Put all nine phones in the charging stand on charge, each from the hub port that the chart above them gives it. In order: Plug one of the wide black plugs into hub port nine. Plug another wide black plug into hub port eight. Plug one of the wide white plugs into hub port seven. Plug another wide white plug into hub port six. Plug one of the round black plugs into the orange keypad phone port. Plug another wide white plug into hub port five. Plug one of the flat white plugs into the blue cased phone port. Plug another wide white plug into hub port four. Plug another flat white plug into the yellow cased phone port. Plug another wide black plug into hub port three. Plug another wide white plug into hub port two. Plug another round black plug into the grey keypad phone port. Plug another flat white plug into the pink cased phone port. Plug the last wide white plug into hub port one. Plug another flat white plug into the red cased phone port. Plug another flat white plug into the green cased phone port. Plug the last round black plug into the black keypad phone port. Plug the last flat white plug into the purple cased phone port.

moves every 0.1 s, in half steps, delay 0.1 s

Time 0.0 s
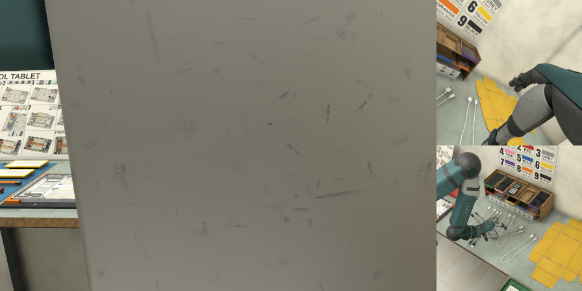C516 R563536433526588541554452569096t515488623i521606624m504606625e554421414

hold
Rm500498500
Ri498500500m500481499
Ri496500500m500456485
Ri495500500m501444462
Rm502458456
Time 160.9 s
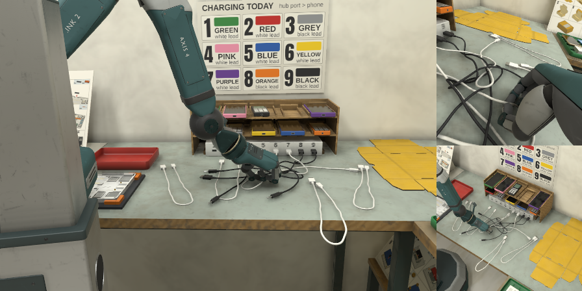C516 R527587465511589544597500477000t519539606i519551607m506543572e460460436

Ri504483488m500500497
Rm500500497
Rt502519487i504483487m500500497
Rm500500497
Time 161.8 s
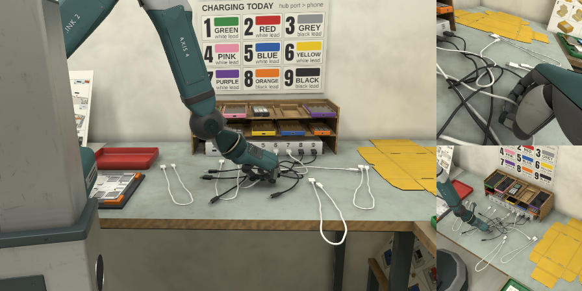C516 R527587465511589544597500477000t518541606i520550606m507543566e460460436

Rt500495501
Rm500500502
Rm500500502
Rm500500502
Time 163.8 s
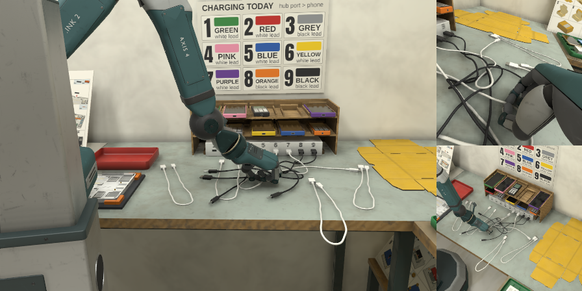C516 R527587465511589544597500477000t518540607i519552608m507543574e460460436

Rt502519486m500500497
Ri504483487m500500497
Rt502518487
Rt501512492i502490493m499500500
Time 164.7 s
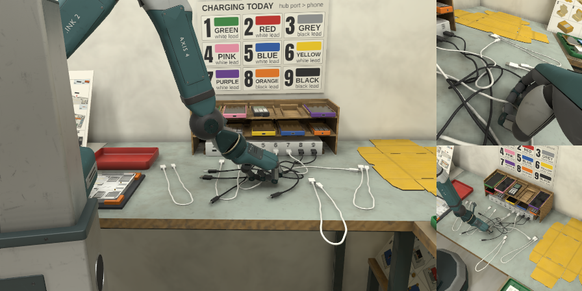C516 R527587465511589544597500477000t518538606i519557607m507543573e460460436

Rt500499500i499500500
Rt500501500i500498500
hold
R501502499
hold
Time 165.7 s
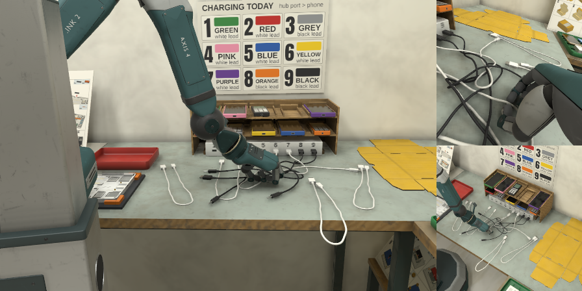C516 R527587465510589544597501476000t518537607i519556608m507543574e460460436

Ri500495499
Rt500504500i500495499
Ri501495498
Rt500501499i500499499
Rt501503497i501496497m500500499
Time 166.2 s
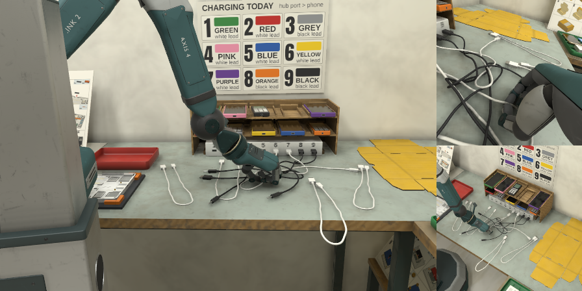C516 R527587465510589544597501476000t517539608i519553609m507543574e460460436

Rt501505496i501494496m500500497
R498498496
R498498490500502500500m500500497
R498496490m500500497
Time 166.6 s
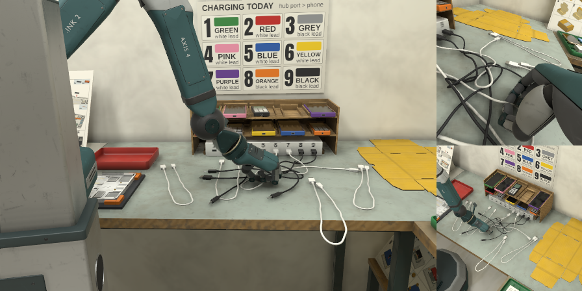C516 R527587465510589544597501476000t518539606i519552608m507543572e460460436

R498496490m500500497
R498496487499502499500m500500497
R498496487m500500497
R500496489m500500497
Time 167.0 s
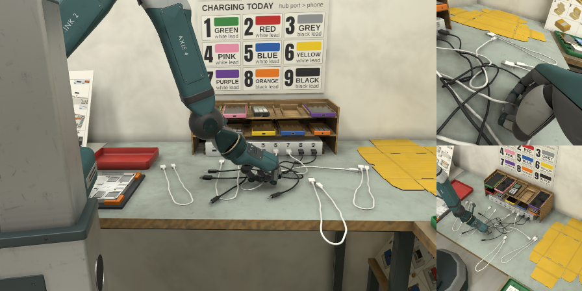C516 R526586463511589544597500475000t518539606i519552608m507543568e460459434

R498496490500502500500m500500497
R497498489m500500497
R497500489499502501500m500501498
R497500489
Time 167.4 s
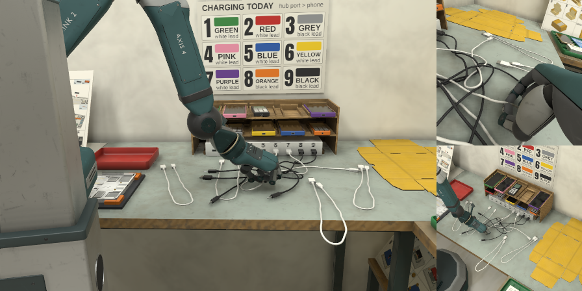C516 R526586460512589543596500474000t518539606i519552608m507543564e459459433

R498500490m500501499
R498500487500502500500
R498500487
R498500487500502500500
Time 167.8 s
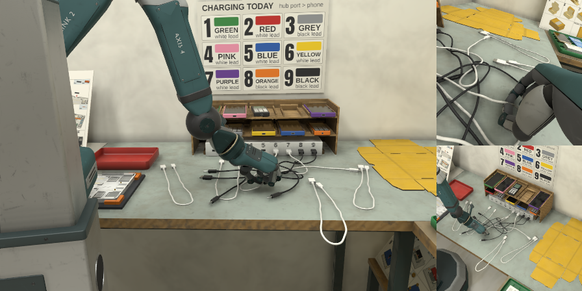C516 R525586458512590542596500473000t518539606i519552608m507544563e459458432

R498500490
R498500490497500500500
R497500489
R497500489500502500500
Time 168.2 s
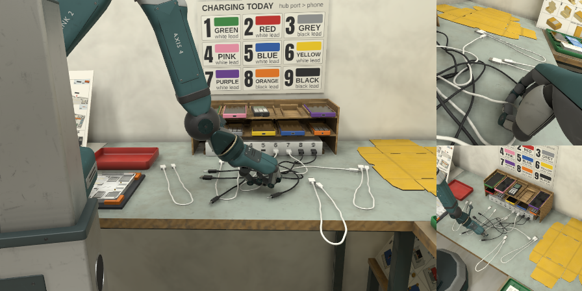C516 R525586456512590542596500472000t518539606i519552608m507545563e458458431

R498500487
R498500487499502501500
R498500487
R497500489500502500500
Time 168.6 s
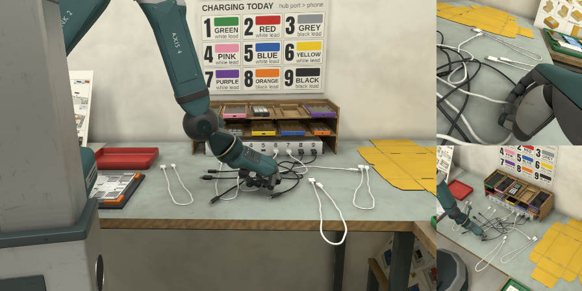C516 R524586453512590541595500470000t518539606i519552608m507545563e458458430

R498500490
R498498490500502500500
R498498487
R498500487497502500500
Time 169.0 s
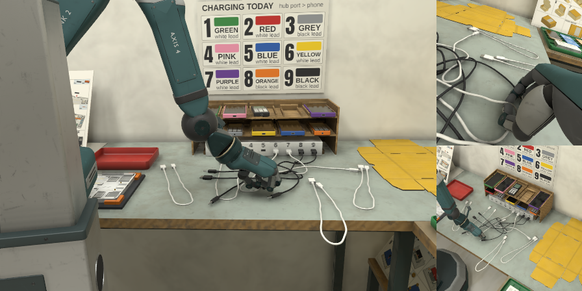C516 R524586451513591540595500469000t518539606i519552608m507545563e458457429

R498500487
R497500489
R497500489500502500500
R497500489500502500500
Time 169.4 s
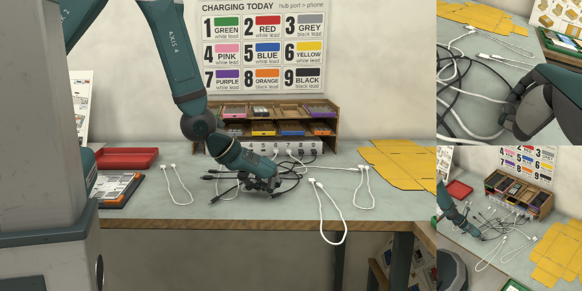C516 R523586448513591539595500468000t518539606i519552608m507545563e458457428

R497500489499502501500
R497500489
hold
hold
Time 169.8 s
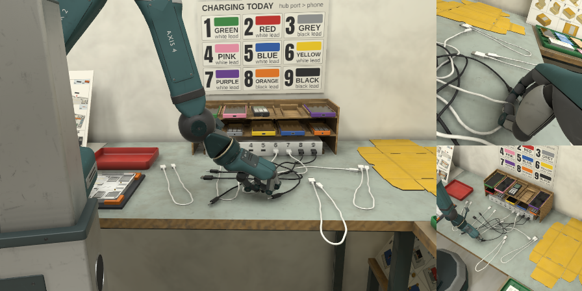C516 R523586446513591539594500467000t518539606i519552608m507545563e457456427

hold
hold
hold
hold
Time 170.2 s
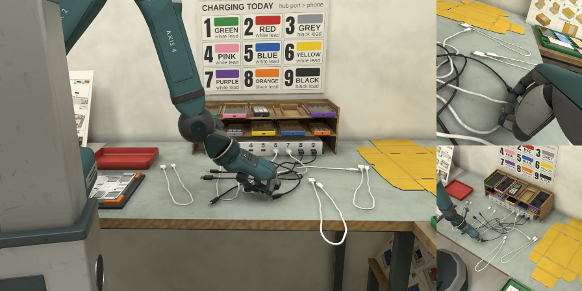C516 R523586446513591539594500467000t518539606i519552608m507545563e457456427

hold
hold
hold
hold
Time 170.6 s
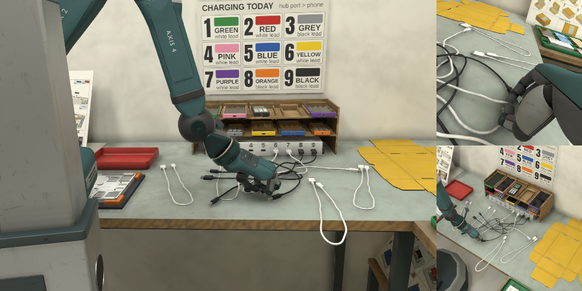C516 R523586446513591538594500467000t518539606i519552608m507545563e457456427

hold
Rt500505498
Rt500502498i500498498m500500503
Rt500498500i500504500m499499506
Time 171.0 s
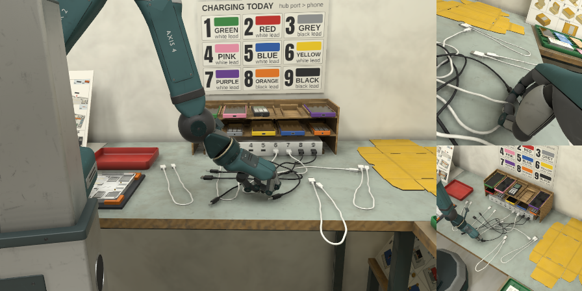C516 R523586446513591538594500467000t518539606i519552608m507545563e457456427

Rt500496500i499507500m499499510
Rt500496500i499507500
Rt500496500i499505500m500500505
Ri500502500m500500502
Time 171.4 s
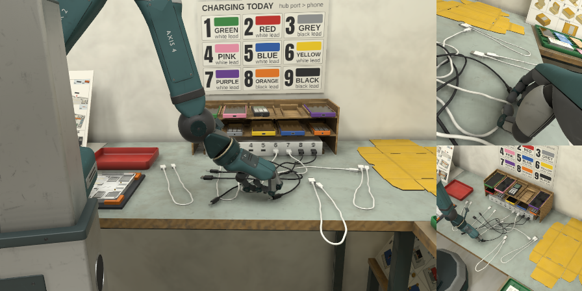C516 R523586446513591538594500467000t518535606i518558608m506543572e457456427

Rt500498500
R501500501m500500501
R502504510501498499500
R503506520t500501500
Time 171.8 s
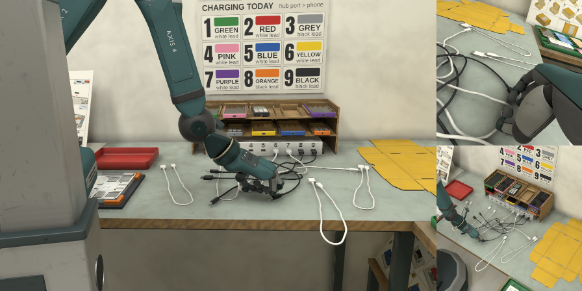C516 R523586446513591539594500467004t518533606i518560608m506543574e457456427

R507506528503496500500
R508504535504496498500
R507504542504494498500
R507506548503492500500
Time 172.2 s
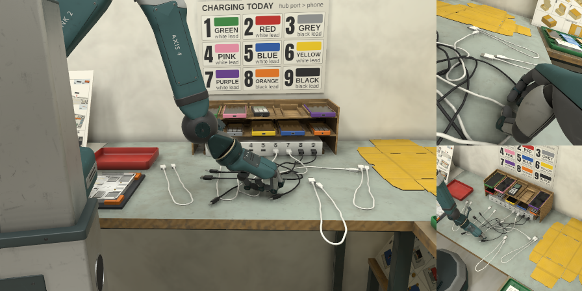C516 R524587451513590541595500469004t518533606i518560608m506543574e459458430

R506506547501492499500
R504504539501492499500
R504502523
R500500508
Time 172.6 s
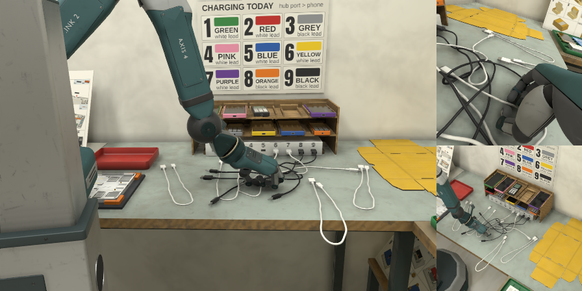C516 R526588460511590542597500475003t518534606i518560608m506543574e461460434

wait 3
Ri500499500
R500502500t500504500i500495500
R500504500
Ri501495500
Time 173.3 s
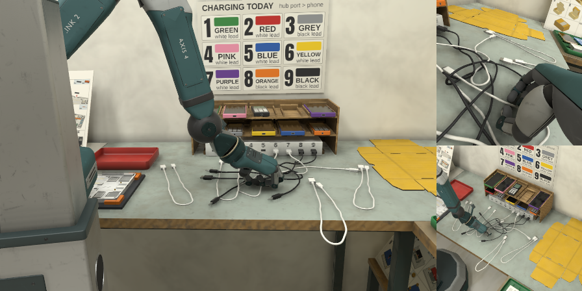C516 R526588461511590543597500475002t518534606i518559608m506543574e461460434

Rt500502500i501495500
Ri500495500
Rt499502500i500495499
Rt499503500i500495499
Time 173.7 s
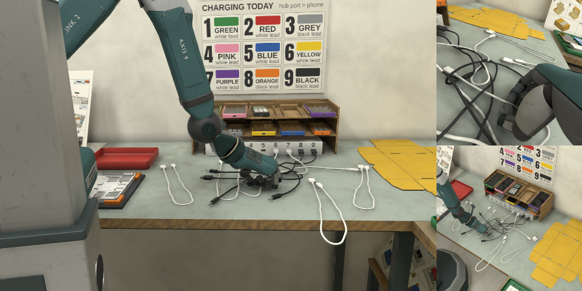C516 R526588461511590543597500475000t518537606i519553608m506543574e461461434

Rt500504500i501495499
Rt499500499i500499499
Rt500503498i501496498m500500499
R500500497499500501500t500505497i501495496m500500497
R498496493i501495497
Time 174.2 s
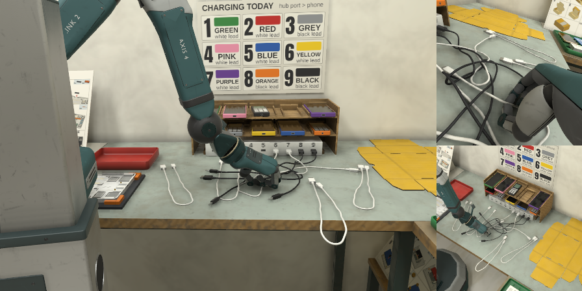C516 R526588461511590543597500475000t518537606i519552608m506543574e461460434

R497494492m500500497
R497492492500502500500t500503499i501497499m500500497
R498492490m500500497
R500492492m500500497
